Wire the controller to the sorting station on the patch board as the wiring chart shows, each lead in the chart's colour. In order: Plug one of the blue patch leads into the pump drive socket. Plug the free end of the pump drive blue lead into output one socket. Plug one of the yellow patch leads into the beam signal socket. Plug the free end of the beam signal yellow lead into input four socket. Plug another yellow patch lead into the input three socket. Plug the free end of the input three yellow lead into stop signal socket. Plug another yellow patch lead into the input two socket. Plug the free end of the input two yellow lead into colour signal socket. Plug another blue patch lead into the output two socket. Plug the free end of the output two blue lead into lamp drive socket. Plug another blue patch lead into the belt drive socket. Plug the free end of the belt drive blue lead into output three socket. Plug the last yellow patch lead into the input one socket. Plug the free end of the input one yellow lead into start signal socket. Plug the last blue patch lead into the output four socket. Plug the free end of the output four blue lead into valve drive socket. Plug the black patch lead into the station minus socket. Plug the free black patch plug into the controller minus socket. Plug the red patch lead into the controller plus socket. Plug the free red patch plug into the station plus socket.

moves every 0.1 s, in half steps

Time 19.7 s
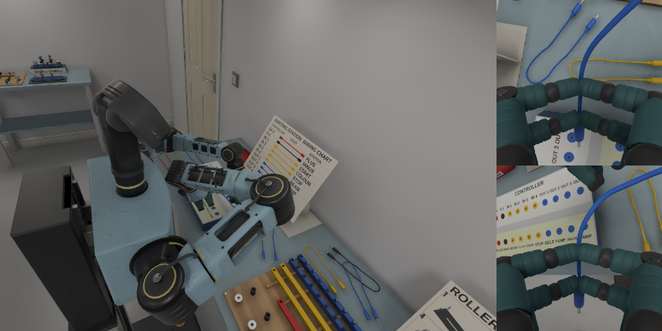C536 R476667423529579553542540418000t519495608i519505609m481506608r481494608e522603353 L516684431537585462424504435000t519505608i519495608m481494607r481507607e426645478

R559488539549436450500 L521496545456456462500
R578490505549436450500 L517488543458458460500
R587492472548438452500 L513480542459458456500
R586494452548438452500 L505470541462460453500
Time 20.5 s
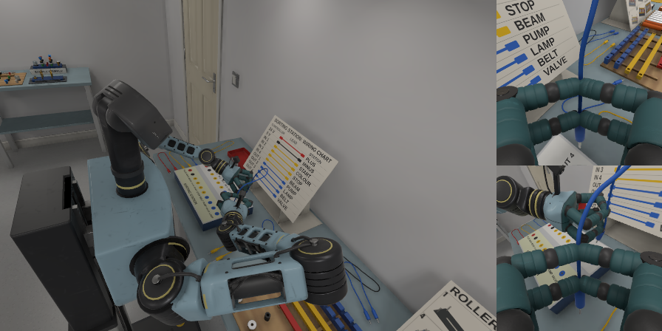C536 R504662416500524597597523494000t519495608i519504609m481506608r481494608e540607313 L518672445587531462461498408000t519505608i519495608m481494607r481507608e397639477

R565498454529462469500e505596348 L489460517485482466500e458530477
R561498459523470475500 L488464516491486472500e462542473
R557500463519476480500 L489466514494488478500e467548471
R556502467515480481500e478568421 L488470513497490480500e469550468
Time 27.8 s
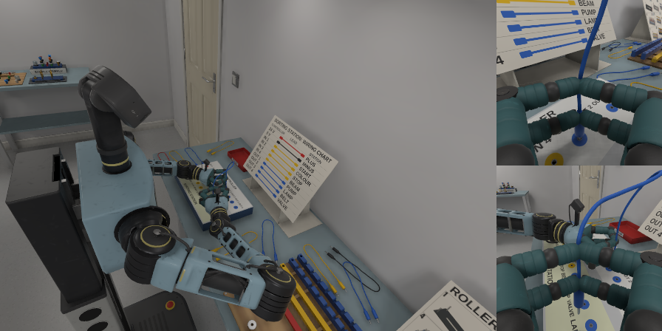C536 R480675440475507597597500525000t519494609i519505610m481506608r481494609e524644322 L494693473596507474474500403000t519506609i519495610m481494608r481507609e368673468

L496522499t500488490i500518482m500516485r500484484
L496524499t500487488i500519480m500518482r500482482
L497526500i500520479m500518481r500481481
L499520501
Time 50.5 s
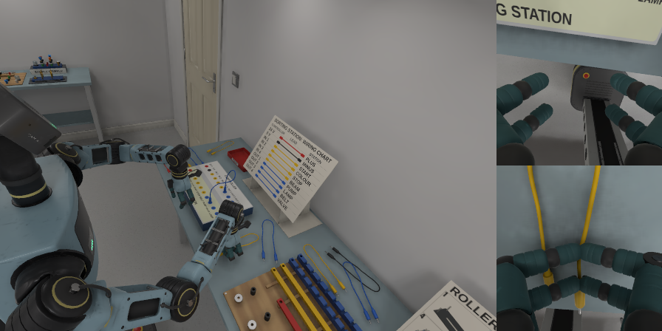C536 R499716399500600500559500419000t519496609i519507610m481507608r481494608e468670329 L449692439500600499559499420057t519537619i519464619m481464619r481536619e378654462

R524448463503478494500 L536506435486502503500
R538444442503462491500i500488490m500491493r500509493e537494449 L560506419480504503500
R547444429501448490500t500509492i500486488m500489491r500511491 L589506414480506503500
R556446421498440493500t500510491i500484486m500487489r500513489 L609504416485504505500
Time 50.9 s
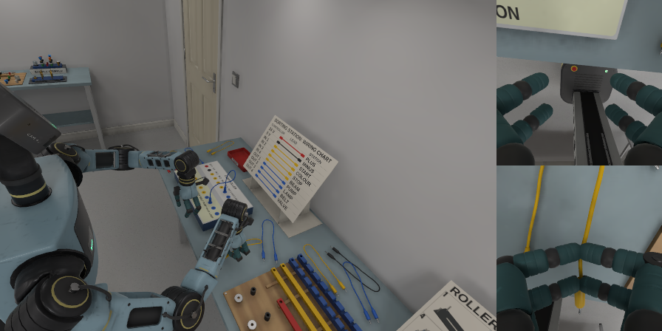C536 R505706390505600502573498432000t519496609i519507609m481506608r481494608e473670321 L458693426498599489558493419057t519537619i519464619m481464619r481536619e390658456

R558450418497438497500t500512490i500482484m500485487r500515487 L624504421496500504500
R561458418493440502500t500513488i500481482m500484485r500516485 L627504424507496501500
R564484423495448506500t500514487i500480480m500482483r500518483 L620502431518492495500
R565510432495460509500 L607500439522490491500
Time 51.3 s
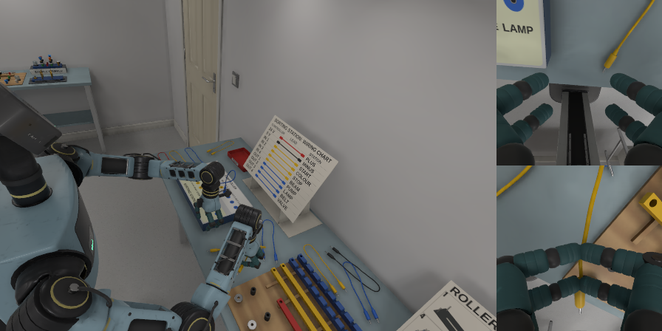C536 R516699377504600501593496463000t519496609i519506609m481506608r481494608e480666310 L480694413494599490559495420057t519537619i519464619m481464619r481536619e412656443

R551530452496472507500 L584498452521490489500
R535536472497484506500i500480479r500518482 L557498466515492490500e547474456
R515526490m500482482 L531500482
hold
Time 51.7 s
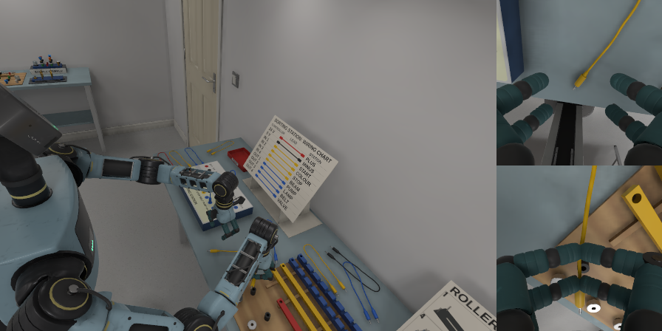C536 R524705370500600500597500475000t519496609i519506609m481506608r481494608e482665307 L493694406499600500563501422057t519537619i519464619m481464619r481536619e422652433

R497500500t500513488i500481481m500483484r500517484
Rt500510491i500484486m500487488r500513488
Rt500508494i500488490m500491492r500509492
Rt500507494i500489491m500492493r500508493
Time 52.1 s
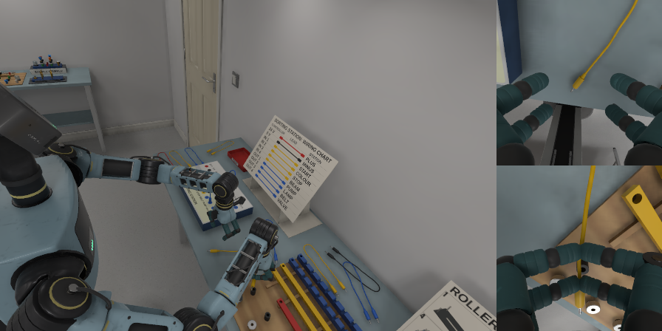C536 R524705370500600500597500475000t519496609i519507610m481506608r481494608e482665307 L493694406500600500563500422057t519537619i519464619m481464619r481536619e422652433

hold
R497498503
L497498503
R496498502
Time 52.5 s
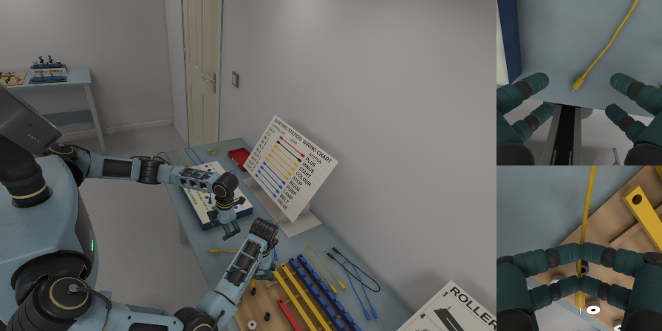C536 R524705370500600500597500475000t519496609i519507610m481506608r481494608e482665308 L493694406500600500563500422057t519537619i519464619m481464619r481536619e422652434

hold
hold
R497498500
hold
L497504497501504496500t500488491i500512491m500512491r500488491
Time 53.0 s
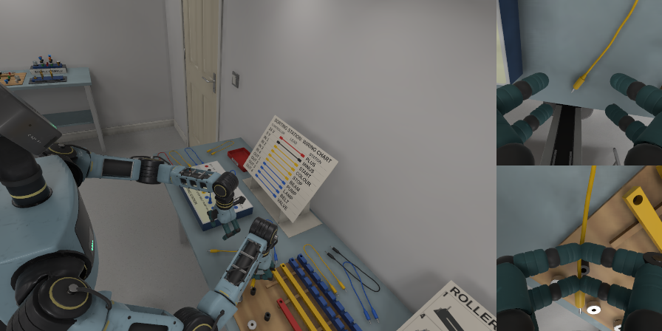C536 R524705370500600500597500475000t519496609i519507610m481506608r481494608e482665308 L493694407500600500563500422056t519536619i519464619m481464619r481536619e422652434

L497512494501510490500
L497524492501522479500t500490491i500511491r500489491
L498532490501536470500t500492497i500508496m500508496r500492496
L498540490499554472500t500499499i500502499m500502499r500498499
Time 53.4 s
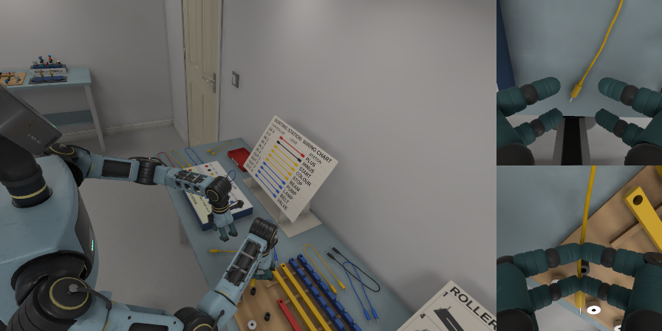C536 R524705370500600500597500475000t519496609i519507610m481506608r481494608e482665308 L494699405513599500550494413030t519523610i519477610m481477610r481523610e419655436

L500544489498568482500t500493496i500510494m500511494r500490494
L502548486500568500500t500497499i500504498m500505498r500496498
L507548484505558518500t500492495i500512493m500512493r500488493
L507544484509540528500t500499500i500502500m500502500r500498500
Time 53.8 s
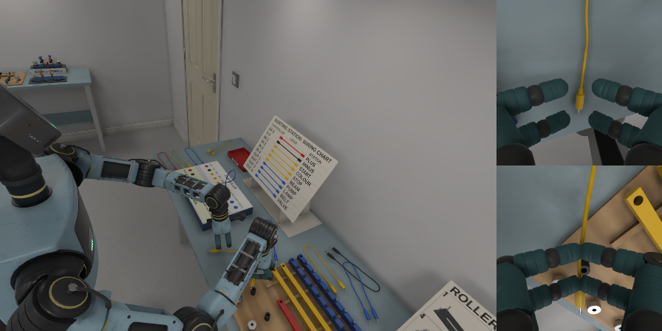C536 R523705371500600500597500475000t519496609i519507610m481506608r481494608e482665308 L494708403510599496513495401016t519517607i519485605m481485606r481515605e417657436

L505536486509520525500t500501502i500498503m500497503r500502503
L501524490509504517500i500495504m500495504
Lr500504503
L497502500
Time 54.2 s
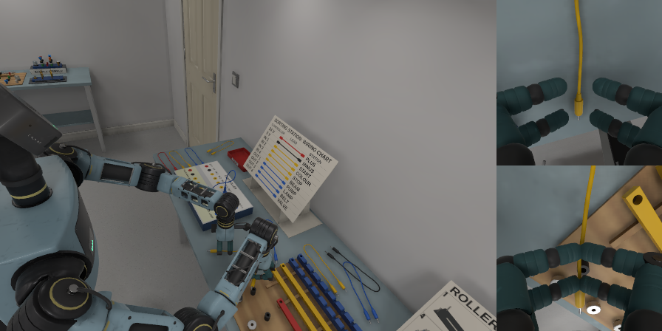C536 R524705370500600500597500475000t519496609i519507610m481506608r481494608e482665308 L495712401500600500509500400021t519519609i519482609m481482609r481518609e423655429

hold
hold
hold
L497516500
L497532500
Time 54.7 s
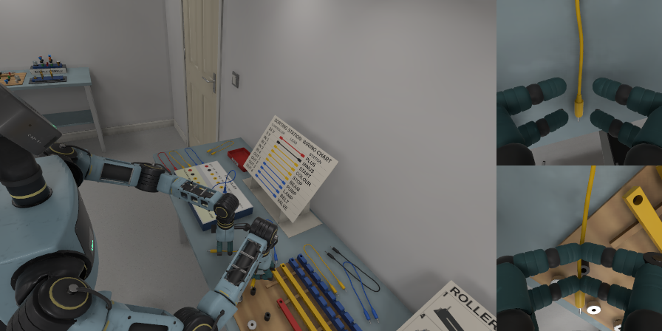C536 R524705370500600500597500475000t519496609i519507610m481506608r481494608e482665308 L495713401500600500509500400022t519519609i519481609m481481609r481519609e423655429

L496542499
L497540500
L496532502
L496524502t500495500i500505500m500505500r500495500
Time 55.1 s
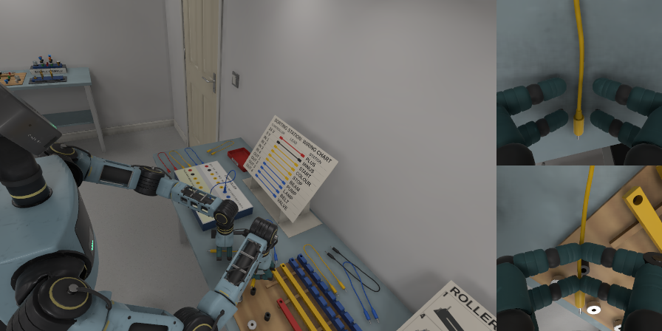C536 R524705370500600500597500475000t519496609i519507610m481506608r481494608e482665308 L495720401500600500509500400022t519519609i519481609m481481609r481519609e423658427

L497514500
L497508500t500495500m500505500r500495500
L497506500t500495500i500505500m500505500r500495500
Lt500495500i500505500m500505500r500496500
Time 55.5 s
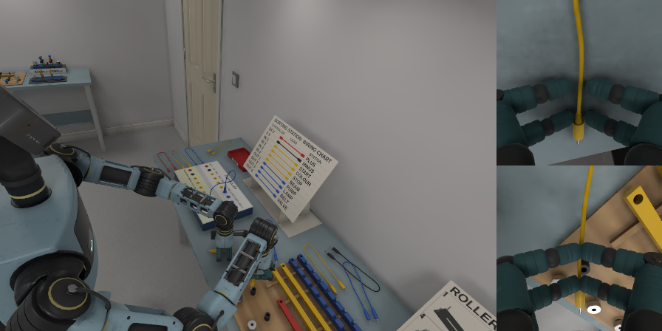C536 R523705370500600500597500475000t519496609i519507610m481506608r481494608e482665308 L495721401500600500509500400009t519512608i519487608m481488608r481513608e423658426

Lr500496501
Lt500496501i500504501m500504501r500496501
Lt500496501i500504501m500504501r500496501
Lt500496501i500504501m500499501r500501501
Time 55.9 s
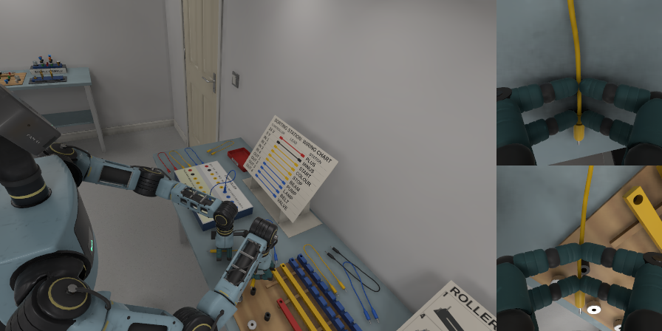C536 R523705370500600500597500475000t519496609i519507610m481506608r481494608e482665308 L495721401500600501509500400000t519507609i519492609m481491609r481509609e423658426

Lt500495500i500505500
Lt500495500i500505500r500502500
Lt500500499i500501500m500501500r500499500
Lt500495495i500509493m500510494r500490494
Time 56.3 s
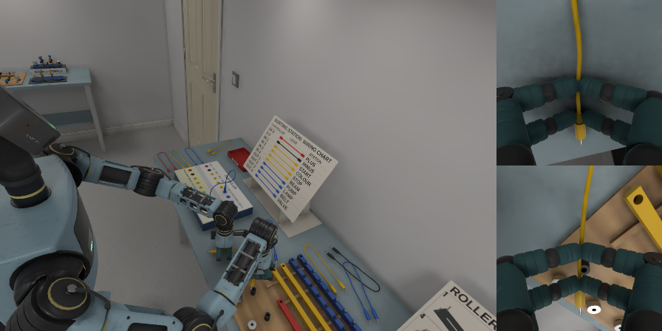C536 R523705370500600500597500475000t519496609i519507610m481506608r481494608e482665308 L495721401501600501509501400000t519506609i519492609m481490609r481510609e423658426

L496502502t500490490i500516485m500517486r500483486
L497496500t500486487i500520480m500520481r500480481e503492503
L497488500t500487488i500519481m500518482r500482482
L496482499t500488489i500518483m500516485r500485486
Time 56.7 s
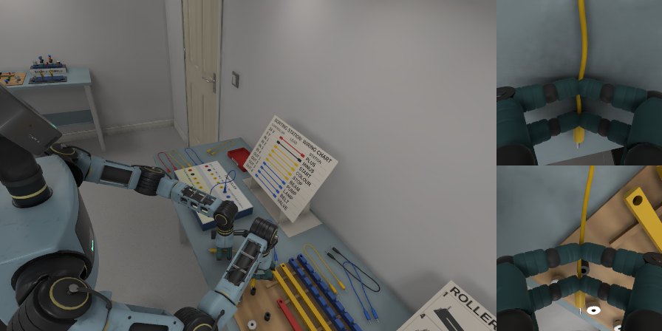C536 R524705370500600500597500475000t519496609i519507610m481506608r481494608e482665308 L495721401500600501509501400000t519505608i519494608m481494607r481506606e423658427

L496474499t500490492i500515487m500513489r500487490
L497472500t500493494i500511491m500509493r500491493
L497480500t500494496i500509493m500507495r500493495
hold
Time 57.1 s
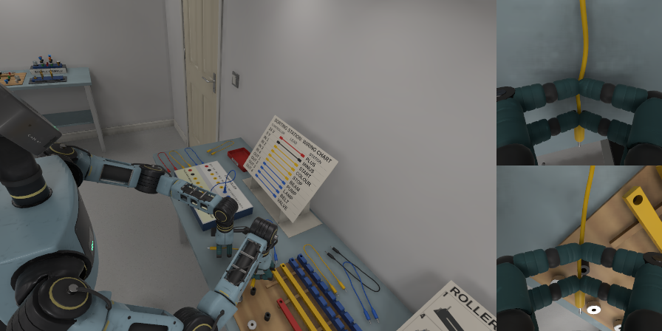C536 R524705370500600500597500475000t519496609i519507610m481506608r481494608e482665308 L495717401500600500509500400000t519505608i519494608m481494607r481507607e423657428

Li500509493
hold
hold
hold
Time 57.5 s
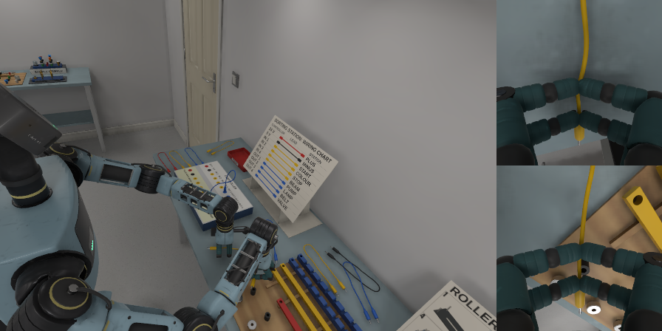C536 R524705370500600500597500475000t519496609i519507610m481506608r481494608e482665308 L495717401500600500509500400000t519505608i519494608m481494607r481507607e423656428

hold
R489492498504492498500 L497480500
R479482496510482495500 L499458501
R463468495521468492500 L497424506500502497500
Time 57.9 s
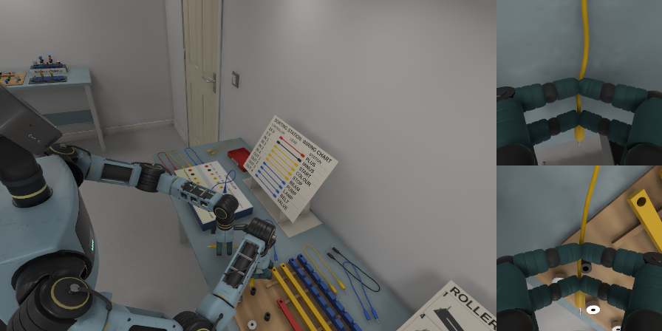C536 R522703370502600504598499482000t519496609i519507610m481506608r481494608e481666306 L495712401500600500509500400000t519505608i519494609m481494607r481507607e423656429

R452456496531458488500t500509493i500486488m500490491r500510491 L495400511501502493500
R439440506542450482500t500510491i500484486m500488489r500512489e485518420 L489380523505506480500t500492494i500511491m500510493r500491493e483468556
R435428516550446479500t500511490i500483484m500486487r500514487e481518419 L484370534507510466500t500491493i500513489m500512491r500489491e465468575
R433418530562450478500t500512489i500481482m500484485r500516485 L479368546510516454500t500490492i500515487m500513489r500487489e447470588
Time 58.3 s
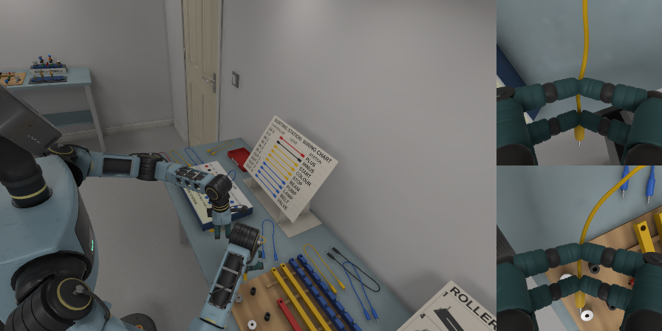C536 R512693372508595531599488510000t519496609i519507610m481506608r481494608e479669292 L494691406515599503505503400000t519505608i519494608m481494608r481507608e420651438

R432414543570458484500t500513488i500480480m500483483r500517483 L475368556510518449500t500489490i500517484m500515486r500485486e436470588
R436412550579474495500t500514487i500479479m500482482r500518482 L475370562508518447500t500487489i500518482m500516484r500483484
R441414551584490505500 L476370563506516450500t500487488i500519481m500517483r500483483
R446420548584504519500 L478372564499514458500
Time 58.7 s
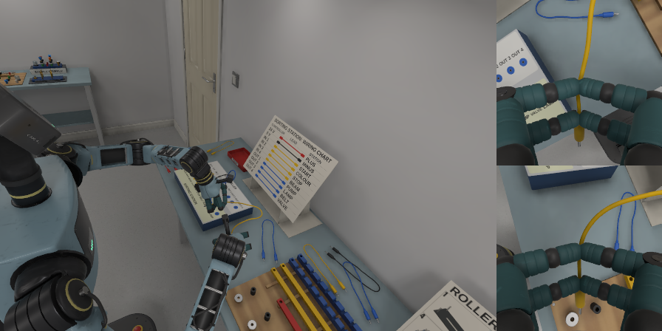C536 R501677382504570571596478516000t519496609i519506610m481506608r481494608e471675283 L490668416546589505496507400000t519505608i519494608m481494608r481506607e408646453

R449426545581512527500 L479374563493512463500
R456434541572514532500 L479380560488510469500
R461444535560514532500 L482392554488506475500
R472456526546510527500 L487416543490504482500i500518482
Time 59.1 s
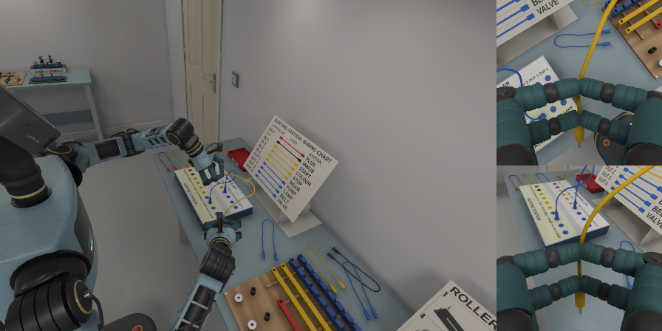C536 R493665389501536593600493502000t519496609i519506610m481506608r481494608e458684282 L487647426561579496491502400000t519505608i519494608m481494608r481506607e397642461

R481470518532506519500 L492442529494502489500
R489482509517504511500 L495468514
R494492503509502505500t500512490i500482483m500485486r500515486 L497484506499500499500t500489491i500515486m500514487r500486487
Rt500509493i500486488m500489491r500511491 Lt500491493i500512490m500511491r500489491
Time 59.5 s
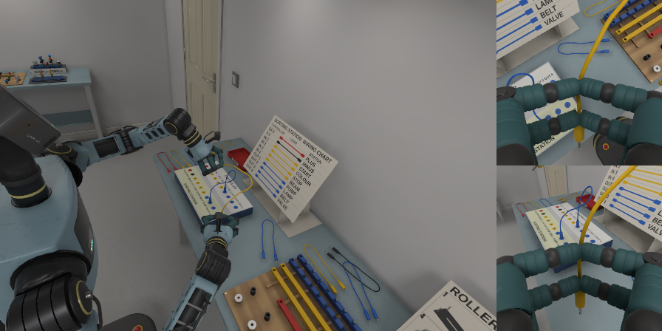C536 R491662391501526597600500499000t519496609i519507610m481506608r481494608e453686284 L487642429564577494491500400000t519505609i519494608m481494608r481506607e394640462

Rt500507494i500489491m500492493r500508493 Lt500493495i500509493m500508494r500492494
hold
hold
hold
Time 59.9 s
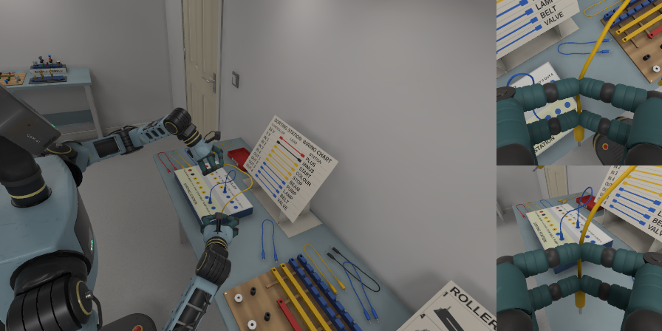C536 R491662391501526597600500499000t519496609i519507610m481507608r481494608e453687284 L487642429564577494491500400000t519505609i519494608m481494608r481507608e394640462

L497500497
hold
hold
hold
B502503502
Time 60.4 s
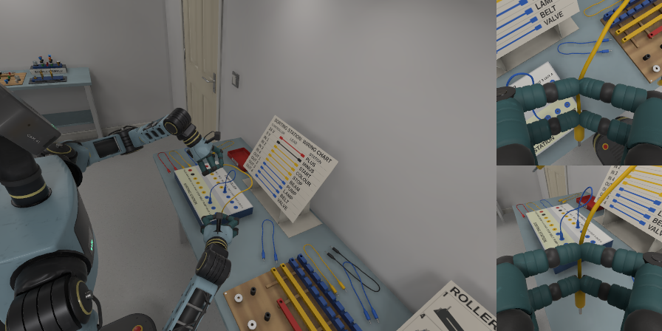C536 R491662391501526597600500499000t519496609i519507610m481507608r481494608e453687284 L487642429564577494491500400000t519505609i519494608m481494608r481507608e394640462

B508513509
L499500501 B517527518
B524538525
R496502516 B528545529
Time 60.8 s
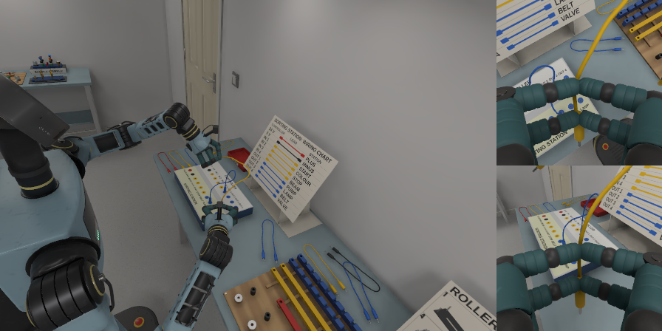C536 R489662406496525597600500504000t519496609i519507610m481507608r481494608e456687299 L483641444564577497495501400000t519505609i519494608m481494608r481507608e389640474

B529546531
B526542528
B520532521
L498494487 B512519513
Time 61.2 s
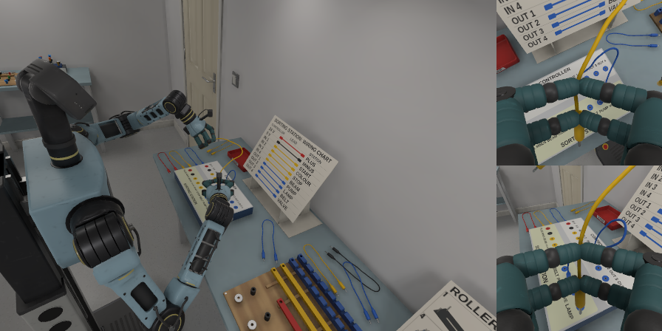C536 R484662438489526596599500512000t519496609i519507610m481507608r481494608e459687325 L475642475564577502503500400000t519505609i519494608m481494608r481507608e379640495

hold
hold
hold
hold
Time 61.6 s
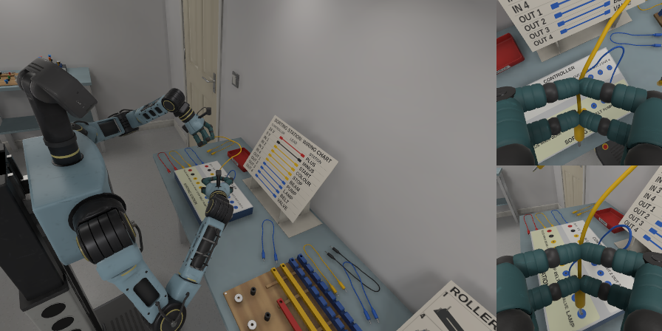C536 R484662438488525596599500513000t519496609i519507610m481507608r481494608e459687327 L474641475564577503504501400000t519505609i519494608m481494608r481507608e378640497

hold
hold
hold
hold
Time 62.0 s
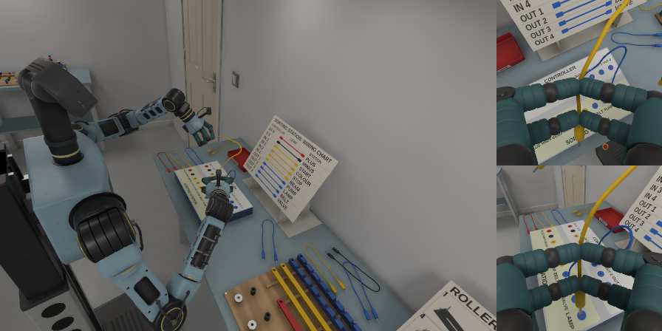C536 R483662439488526596599500513000t519496609i519507610m481507608r481494608e460687328 L474642476564577503504500400000t519505609i519494608m481494608r481507608e378640497

hold
hold
hold
R490502502 L492508512498502496500
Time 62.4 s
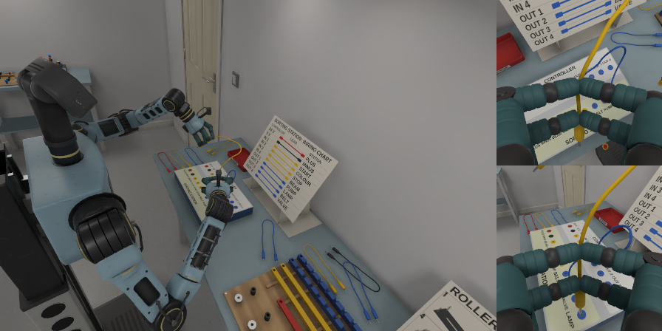C536 R484662439488526596599500513000t519496609i519507610m481507608r481494608e460687328 L474642476564577503504500400000t519505609i519494609m481494608r481507608e378640497

R482504505 L482520525498506490500
R468508511503502500500 L472538545495514479500
R457512517506504500500 L462556563492522468500
R444516524508506500500 L458578576487534455500t500492494i500512491m500510492r500490492
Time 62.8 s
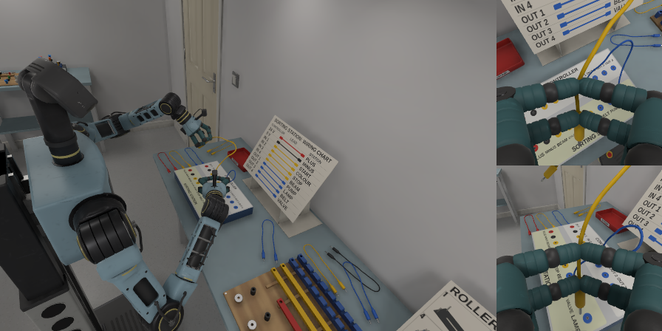C536 R479663441489524596599500512000t519496609i519507610m481507608r481494608e456688328 L471648483572570495496497400000t519505609i519494609m481494608r481507608e365645497

R434522529510506501500 L461594579486542442500i500511492m500509493r500491493
R426524532510506501500 L486608558483544434500t500491493i500513490m500511491r500489491
R423528532513508501500 L516620529482542428500t500490491i500514487m500513488r500487489
R422528533513510501500 L547624494482538431500t500489490i500516485m500515486r500486487
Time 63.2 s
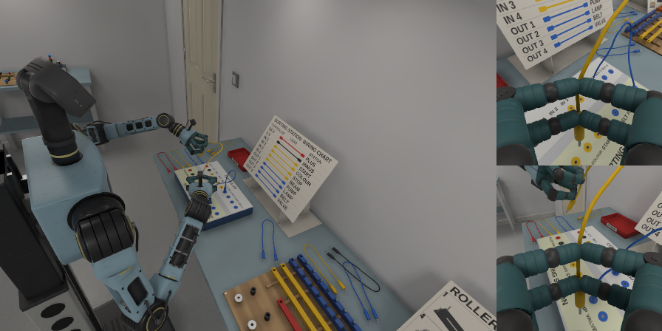C536 R467667447493518598600500507000t519496609i519507610m481507608r481494608e445691329 L468665493587538468468494406000t519505609i519494609m481494608r481506608e347657491

R422528533516510501500 L564618467486534440500t500488489i500518483m500516484r500484485
R424524530513508501500 L573596448489526456500t500487488i500519481m500518482r500483483
R427522528511506500500 L578570444494516472500
R438520522508506500500 L571542448498508487500
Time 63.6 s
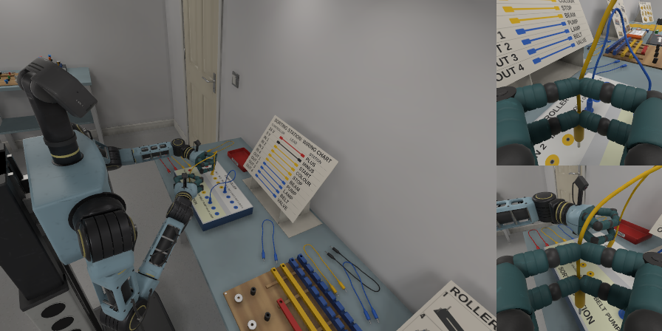C536 R455672452498511599600500502000t519496609i519507610m481507608r481494608e431693330 L478681488587510451451499413000t519505609i519495608m481494608r481506608e364676478

R447516519507504501500 L561522459
R462512514 L550510467
R472508509 L540504475
L525502482
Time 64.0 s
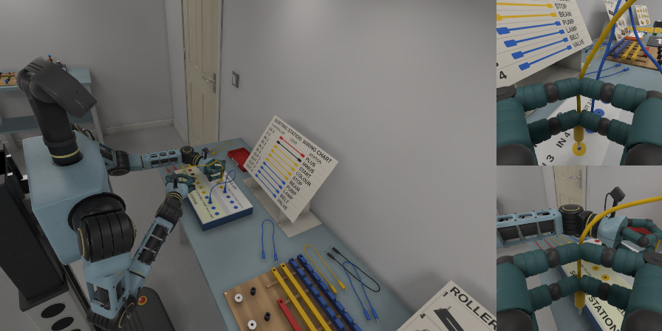C536 R446675456500507600600500500000t519496609i519507610m481507608r481494608e424692331 L489686480586507449449500414000t519505609i519495608m481494608r481506608e374677474

Lt500488489i500517484m500517484r500484485
Lt500490492i500514488m500513488r500487489
Lt500493494i500510492m500509492r500491493
Lt500493495i500509493m500508493r500492494
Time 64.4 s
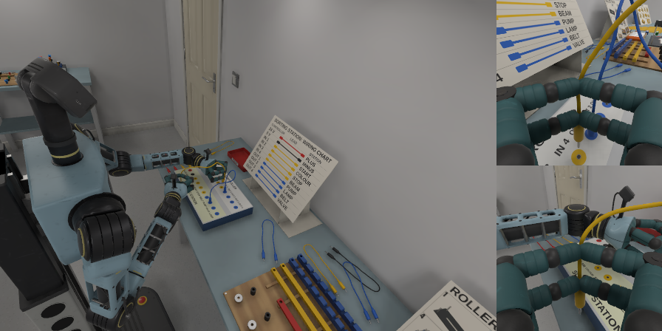C536 R445675456500507600600500500000t519496609i519507610m481507608r481494608e423692331 L491686479586507450449500414000t519505609i519494608m481494608r481506608e375677474

hold
hold
R500500497
R501500496
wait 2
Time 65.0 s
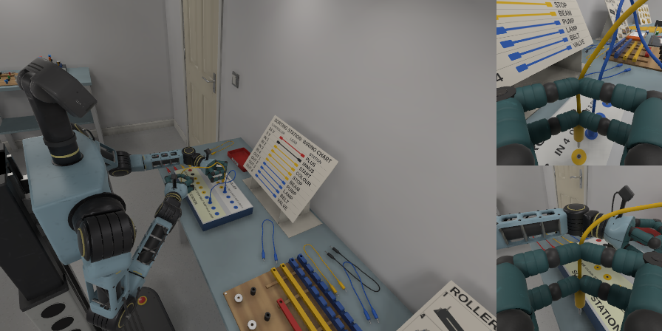C536 R446675456500508600600500500000t519496609i519507610m481507608r481494608e424692331 L491686479586507450450500414000t519505609i519494609m481493608r481506608e374677474

hold
L493508502
L489516503
L492520500
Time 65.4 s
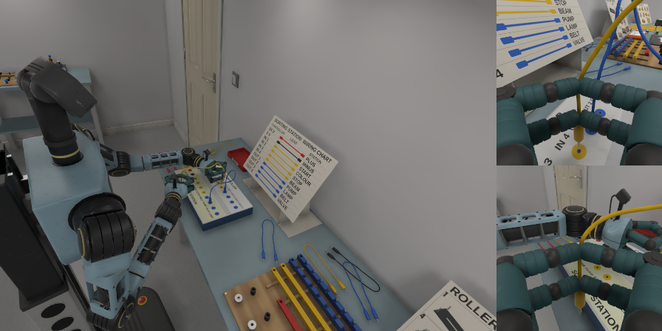C536 R446675456500508600600500500000t519496609i519507610m481507608r481494608e424692331 L490687480586507450450500414000t519505609i519494609m481493608r481506608e374677474

L500518497
L504514496
L505512494
L501510496
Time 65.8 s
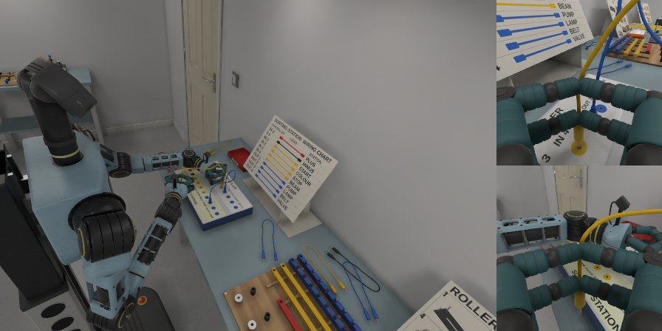C536 R446675456500508600600500500000t519496609i519507610m481507608r481494608e424692331 L491691480586507450449500414000t519505609i519494609m481493608r481506608e375678473

L497506497
L490504502
L486506506
L487510505t500492493i500512490m500511491r500490492
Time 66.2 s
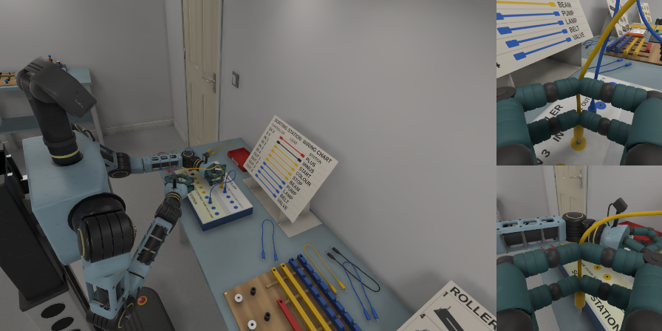C536 R446675456500507600600500500000t519496609i519507610m481507608r481494608e424692331 L489691480586507450450500414000t519505609i519494609m481493608r481506608e375678473

L492516503t500490492i500514488m500513489r500488490
L494520500t500489491i500515486m500514487r500486488
L496522502t500488490i500517484m500516485r500485486
L494526500t500487488i500518481m500518482r500483483
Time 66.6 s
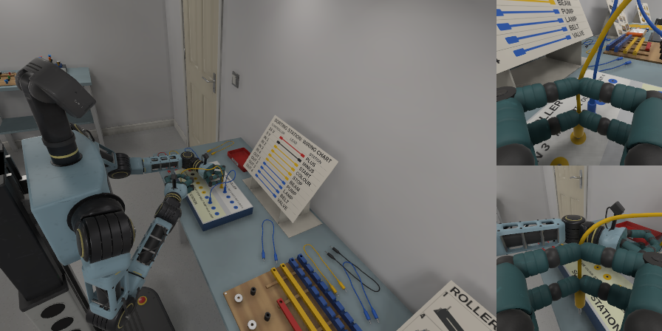C536 R445675456500507600600500500000t519496609i519507610m481507608r481494608e424692331 L489693480586506450449501414000t519505609i519494609m481493608r481507608e375678472

L496530502i500519480r500482482
Li500519481
hold
hold
hold
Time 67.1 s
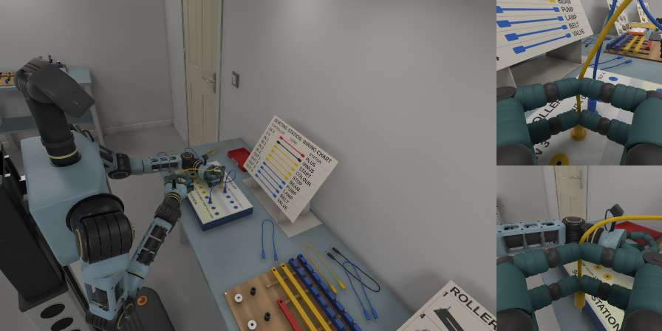C536 R445675456500507600600500500000t519496609i519507610m481507608r481494608e424692331 L488694480586506450449501414000t519505609i519494609m481493608r481506608e375678472

L497514500
L497508500
L497502500
L497498500
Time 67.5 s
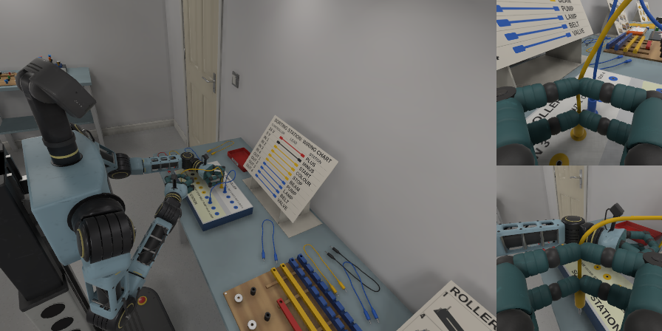C536 R446675456500507600600500500000t519496609i519507610m481507608r481494608e424692331 L488694480586507450449500414000t519505609i519494609m481493608r481506608e375679472

hold
hold
Lt500492492i500513487m500513488r500487488
Lt500502497i500502496m500502496r500498496
